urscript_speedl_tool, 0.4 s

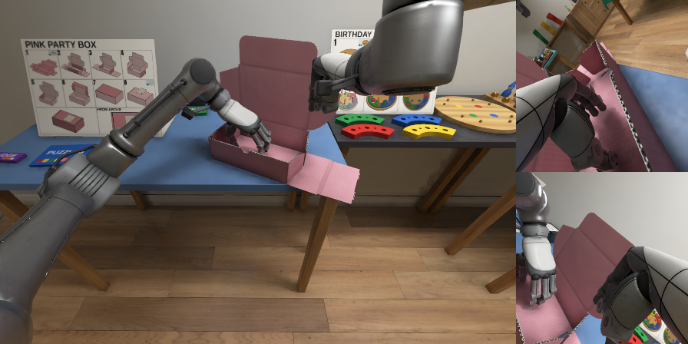R 119 204 440, -7 91 41, -16 -42 89, 0, tips 22 47 87, 19 51 134, 7 47 81, -11 43 71. L -30 381 534, 11 98 16, -93 5 37, 66, tips 12 -10 134, 25 -92 136, 6 -92 135, -11 -93 132. Base. Head 0 41. Camera 1207, 0 66 75, 100 0 0

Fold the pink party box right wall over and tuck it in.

speedl(in_tool([0.001, -0.002, -0.001, 0.00, 0.00, 0.00]), a=5) # right
rq_move(255) # right
set_thumb([0.000, 0.000, 0.000]) # right
set_index([0.000, 0.000, 0.000]) # right
set_middle([0.000, 0.000, 0.000]) # right
set_ring([0.000, 0.000, 0.000]) # right
speedl(in_tool([0.002, 0.003, 0.000, 0.00, 0.00, 0.00]), a=5) # left
rq_move(93) # left
set_thumb([0.000, 0.000, 0.000]) # left
set_index([0.000, 0.000, 0.000]) # left
set_middle([0.000, 0.000, 0.000]) # left
set_ring([0.000, 0.000, 0.000]) # left
set_base([0.000, 0.000, 0.000])
set_head([0.00, 0.00])
